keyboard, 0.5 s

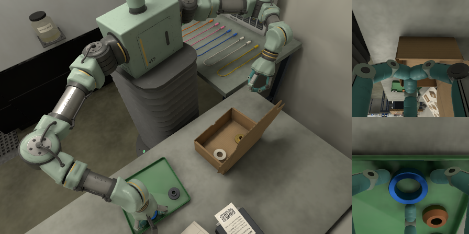R -200 855 179, 0 100 1, -100 0 -2, 60, tips 0 -39 140, 33 19 140, -33 19 139. L 254 719 640, -34 88 -33, 92 23 -33, 0, tips 0 7 132, 6 -3 133, -5 -3 133. Base. Camera 869, -9 80 59, 99 12 0

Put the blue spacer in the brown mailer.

R> d1 f5 x10 thumb 0 6 -7 index -4 -3 -6 middle 4 -3 -6
